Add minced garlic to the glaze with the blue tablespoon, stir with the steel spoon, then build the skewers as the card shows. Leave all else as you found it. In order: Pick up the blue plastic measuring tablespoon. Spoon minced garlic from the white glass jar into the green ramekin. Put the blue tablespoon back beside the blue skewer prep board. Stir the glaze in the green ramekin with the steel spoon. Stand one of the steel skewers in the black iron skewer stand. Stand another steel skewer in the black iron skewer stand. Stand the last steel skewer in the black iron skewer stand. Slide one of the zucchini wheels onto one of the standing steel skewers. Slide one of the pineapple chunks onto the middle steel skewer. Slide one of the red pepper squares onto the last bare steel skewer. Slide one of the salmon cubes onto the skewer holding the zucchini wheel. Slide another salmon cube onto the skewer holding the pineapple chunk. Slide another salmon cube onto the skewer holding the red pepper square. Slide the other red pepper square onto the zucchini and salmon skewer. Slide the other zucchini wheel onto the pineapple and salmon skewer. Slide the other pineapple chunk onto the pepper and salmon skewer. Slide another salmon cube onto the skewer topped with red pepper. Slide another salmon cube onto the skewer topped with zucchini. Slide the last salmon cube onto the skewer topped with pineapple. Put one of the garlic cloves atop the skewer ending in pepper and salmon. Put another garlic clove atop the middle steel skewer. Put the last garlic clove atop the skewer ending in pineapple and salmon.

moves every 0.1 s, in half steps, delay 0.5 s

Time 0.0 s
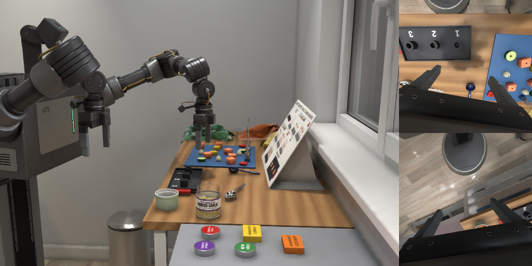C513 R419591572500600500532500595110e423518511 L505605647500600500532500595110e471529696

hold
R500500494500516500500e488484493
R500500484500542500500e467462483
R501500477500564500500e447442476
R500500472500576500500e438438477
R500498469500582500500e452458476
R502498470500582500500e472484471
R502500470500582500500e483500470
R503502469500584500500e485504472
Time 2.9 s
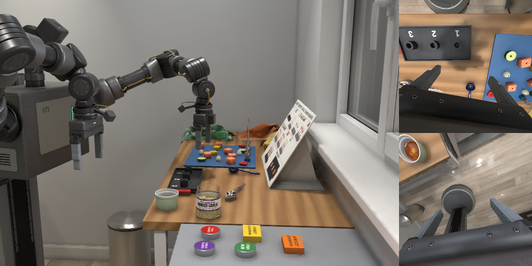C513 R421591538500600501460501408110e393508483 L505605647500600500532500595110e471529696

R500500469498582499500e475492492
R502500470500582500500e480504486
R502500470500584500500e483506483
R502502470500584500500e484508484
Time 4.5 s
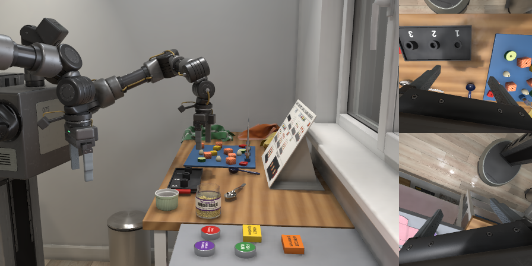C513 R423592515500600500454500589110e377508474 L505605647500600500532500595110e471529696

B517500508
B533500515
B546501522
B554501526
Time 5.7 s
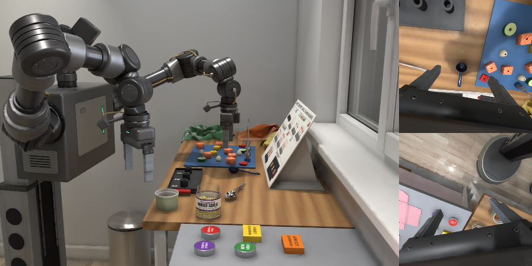C513 R465592515500600500446500584110e424508469 L532605655500600500521500598110e493529700

B500500529
R506502502499500502500
L501500496
hold
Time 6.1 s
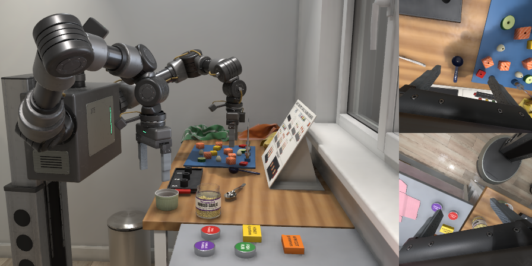C513 R470592517500600500442500582110e433508470 L532605660500600500517500599110e492529704

hold
hold
hold
hold
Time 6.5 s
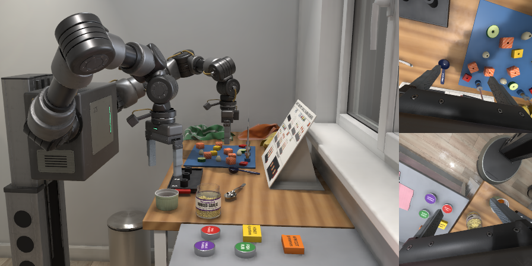C513 R476592523500600500438500579110e440508473 L530606668500600500512500599110e486529710

hold
hold
hold
L524512481500500500482e513492469
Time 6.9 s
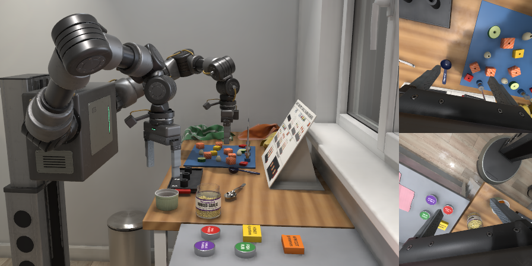C513 R475592522500600500438500579110e439508472 L530605668500600500512500599110e486529709

L547524459500502500460e527484437
L567532439500502500460e537484409
L572534433500502500460e541502401
L575540432500502500460e544524398
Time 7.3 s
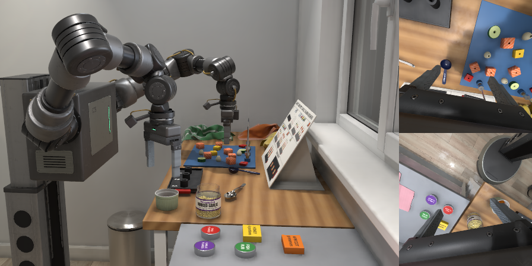C513 R475592522500600500438500579110e439508472 L529605667500600500512500599110e486529709

L571544437498502499469e540536403
L550554456500502497500e531542432
L528556476
L511538491
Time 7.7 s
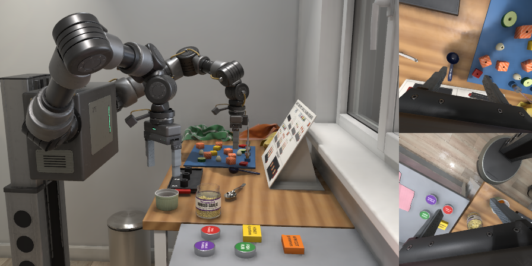C513 R475592522500600500438500579110e439508472 L541611657499600500513500599069e493527693

hold
hold
hold
L500524500500502500500
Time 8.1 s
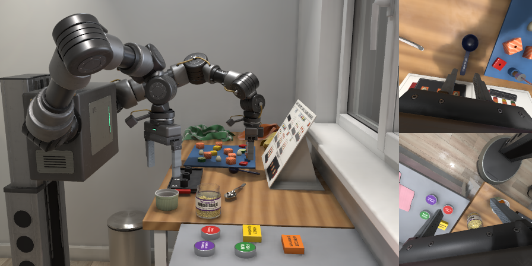C513 R475592522500600500438500579110e439508472 L552621647499600500514500599038e500535678

L501550498
L500558500500502500500
L500544500
L499526502
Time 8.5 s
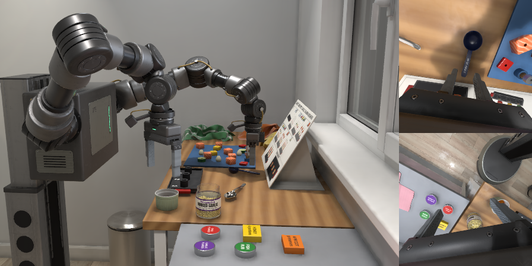C513 R475592522500600500438500579110e439508472 L552623647500600500514500599038e501536677

L498510499
hold
L500500500500500500462
L500500500
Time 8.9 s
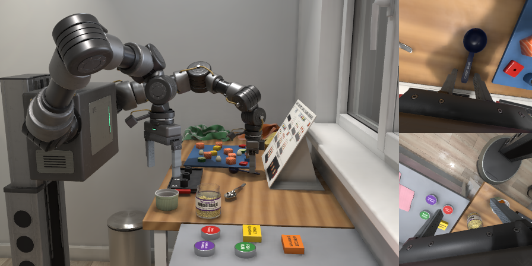C513 R475592522500600500438500579110e439508472 L553633647500600500516500599038e502543678

hold
hold
hold
hold
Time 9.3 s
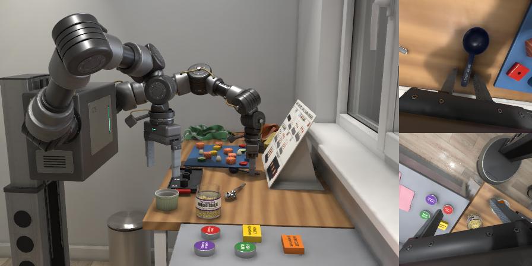C513 R475592522500600500438500579110e439508472 L552634647500600500516500599038e502544678

L500494500
L497466497500504500500
L492438491500510500500
L480438478500522500500
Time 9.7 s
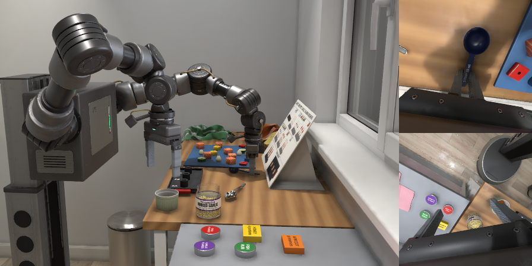C513 R475592522500600500438500579110e439508472 L552634647500600500516500599015e502544678

L469458466500534500500e488458493
L465474460500540500500e491464489
L465480460499540502500
L465486460499540502500
L464490462500540500500
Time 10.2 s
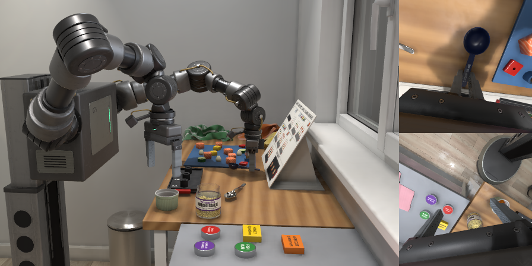C513 R475592522500600500438500579110e439508472 L551626645501600500520500598015e501537678

L464496462500538500500
L465500460500538500500
L465508460502540501500
L465514460502540501500
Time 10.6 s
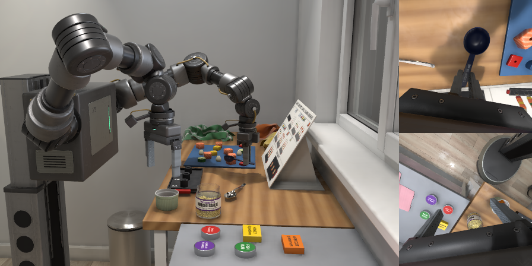C513 R475592522500600500438500579110e439508472 L544621638500600500547500588015e499531676

L465518460499540502500e500496479
L467518462497538500500
L472516468500532500500
L478512476500524500500
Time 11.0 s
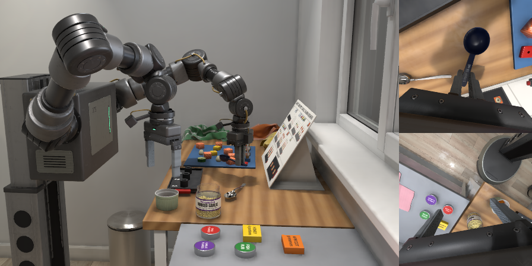C513 R475592522500600500438500579110e439508472 L538620630501600500567500575015e498529675

L487506487500514500500
L494502495
hold
hold
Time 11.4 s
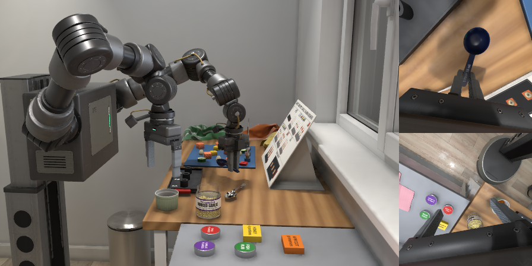C513 R475592522500600500438500579110e439508472 L530624621500600500587500550015e499529669

L500520500
L500540500
L502546501
L502536501
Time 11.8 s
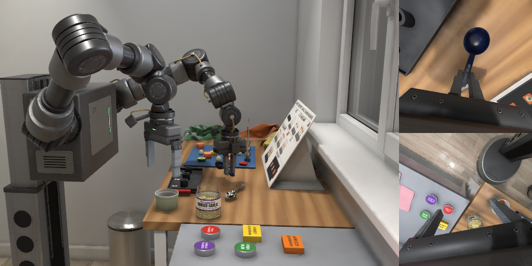C513 R475592522500600500438500579110e439508472 L528625619500600500591500542015e499529668

L499520502
hold
hold
L500500500
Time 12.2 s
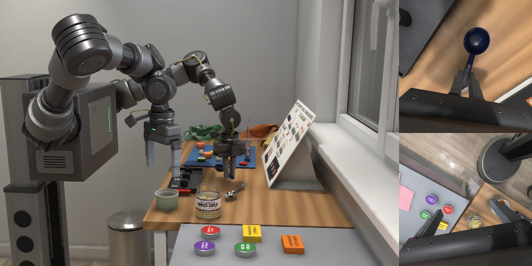C513 R475592522500600500438500579110e439508472 L528630619500600500591500542015e500533667

L500500500500500500517
hold
L500500500
hold
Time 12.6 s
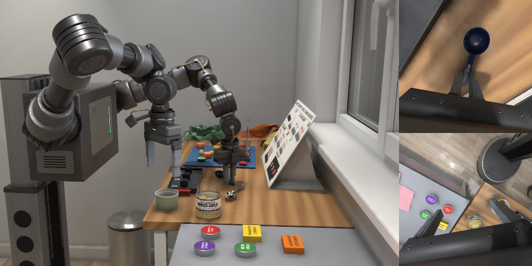C513 R475592522500600500438500579110e439508472 L528634619500600500591500542015e501535667

L500494500
L497468503
L490440512500498500500e483454517
L468436536500494500500e477446546
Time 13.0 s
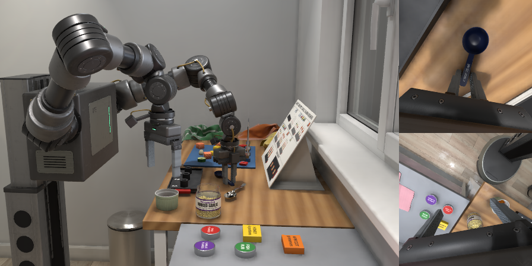C513 R475592522500600500438500579110e439508472 L528634619500600500591500542032e501535667

L444448560500490500500e472454573
L431464576500488500500
L428470580499486502500
L426474582500486503500
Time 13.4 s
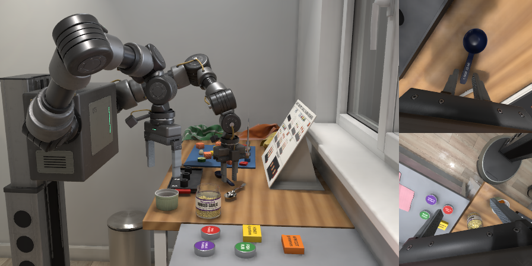C513 R475592522500600500438500579110e439508472 L527628620500600500590500543032e499531669

L425474580502486501500
L426474579502486501500e452478585
L427476577502486501500e449480583
L438480568500488503500e452486572
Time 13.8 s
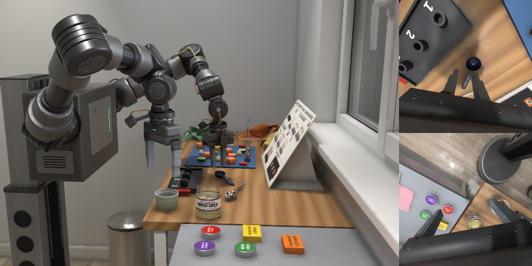C513 R475592522500600500438500579110e439508472 L514619634501600499587500550032e493523686

L452484551499492502500
L474492528
L491498511502498501500
hold
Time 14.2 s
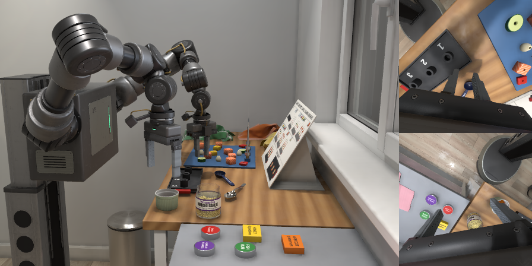C513 R475592522500600500438500579110e439508472 L499614650501600500581499558032e484519704

L501500498
R503500505501498498494
R518508531507488498500
R538516561515476497486
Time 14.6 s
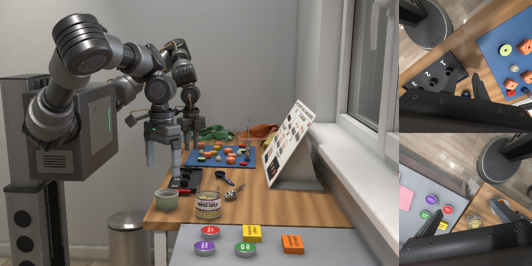C513 R475592522500600500438500579110e439508472 L493612657500600499579500561032e478518713

R556524583521468497500
R562526594524464494492e559526529
R563528600526460493500e561530533
R561526601528460492492e561534536
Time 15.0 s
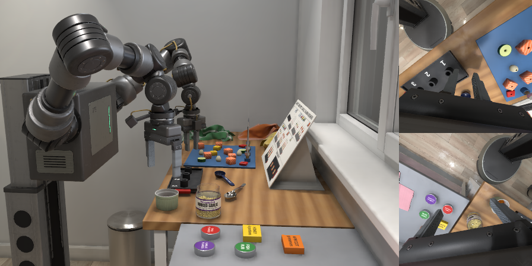C513 R476592524501600502436499577104e441509473 L493612657500600500579500562032e478518712

R561526601528460492500
R564526601528460492492
R563528600526460493500
R563526600526460493492
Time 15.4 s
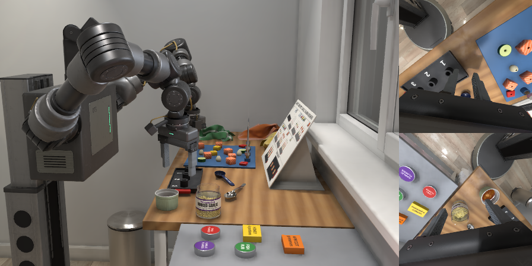C513 R488598542501598517419491558088e453514479 L493612657500600500579500562032e479518712

R560524600526462491500e556544560
R558524598526462491491e551542564
R558526598526462493500e552546572
R560526597526460493492
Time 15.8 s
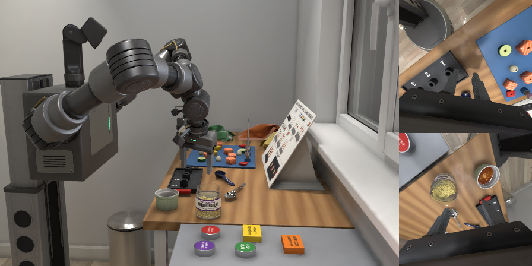C513 R501603563497594535406486530072e466522488 L493612657500600500579500562032e479518712

R560524597526460493500
R560526597526462493493
R558528596526462493500
R552530591525466492500
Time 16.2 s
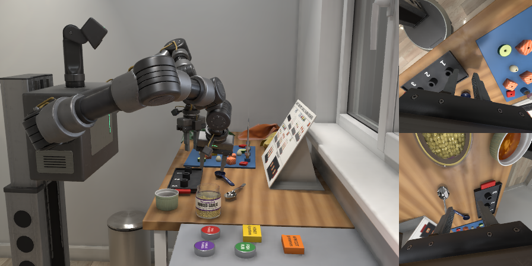C513 R512608580491587548401487504055e475529498 L493612657500600500579500562032e478518712

R535540574518474494500
R514548551509486495500
R504536524
R500514506501500498503
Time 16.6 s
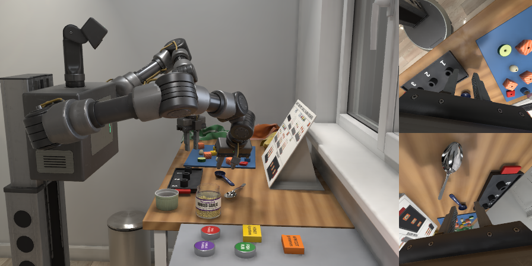C513 R525614603477577560405494471040e487543523 L493612657500600500579500562032e478518712

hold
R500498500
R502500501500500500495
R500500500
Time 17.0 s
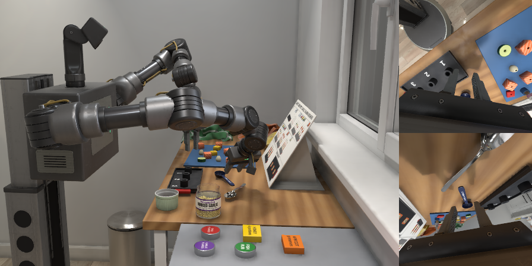C513 R530622614471572563409499459040e489553537 L493612657500600500579500562032e478518712

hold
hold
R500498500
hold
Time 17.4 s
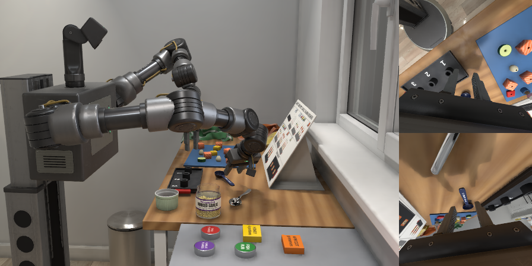C513 R530622614471572563409500459039e489553538 L493612657500600500579500562032e478518712

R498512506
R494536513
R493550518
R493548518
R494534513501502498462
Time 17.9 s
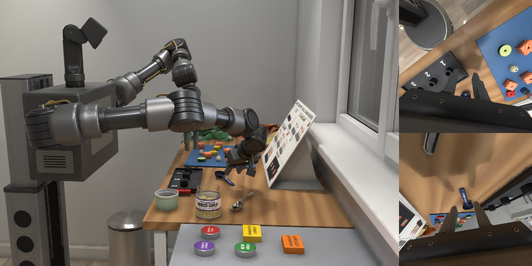C513 R530622614471572563409500459038e489553538 L493612657500600500579500562032e478518712

hold
hold
hold
R500500500
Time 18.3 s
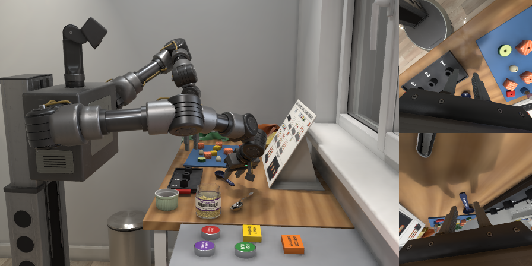C513 R529629617471572563409499459038e490559540 L493612657500600500579500562032e478518712

hold
R500482497
R496452492496498499500
R492430472488496493500
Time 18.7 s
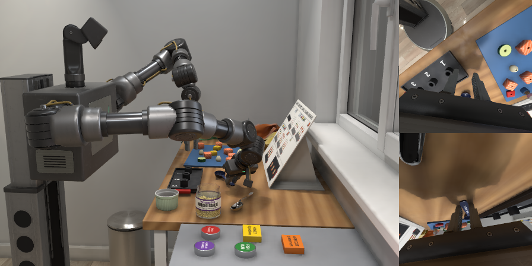C513 R528632618472572564409500459016e490561540 L493612657500600500579500562032e478518712

R485424446478494486500
R483428421467492480500e474374465
R481434408461492478500
R480436405460492477500
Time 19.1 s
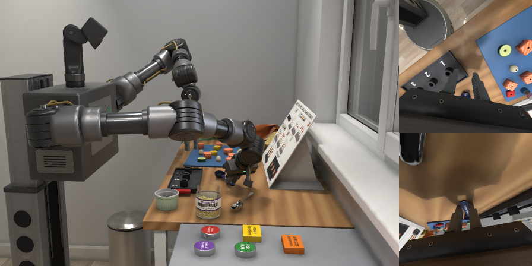C513 R528630618472572563409500459015e490557539 L493612657500600500579500562032e478518712

R480436405461492478500
R480434405460490477500
R482434404460490477500
R482432404460490477500
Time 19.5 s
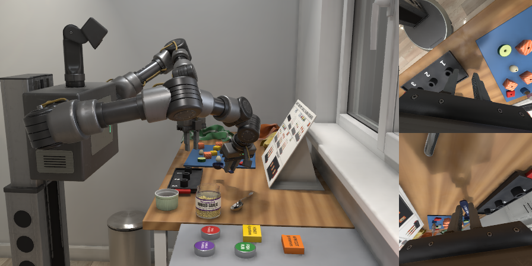C513 R526616606479585549411503455015e485534533 L493612657500600500579500562032e478518712

R482432406461492478500e441422502
R482430406460492477500e446436496
R483432405460492477500e446442496
R483442402458492475500e451450493
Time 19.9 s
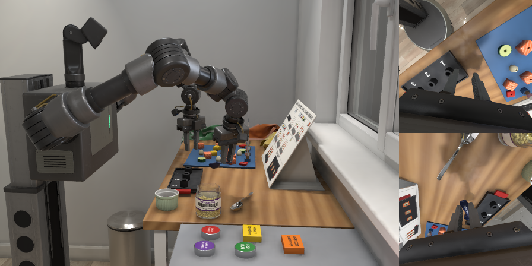C513 R522602586492597523414505449015e474512531 L493612657500600500579500562032e478518712

R481460395457492474500e455458491
R481482398458490475500e469474484
R485504412464492480500e491494479
R491514443476496488500e504506485
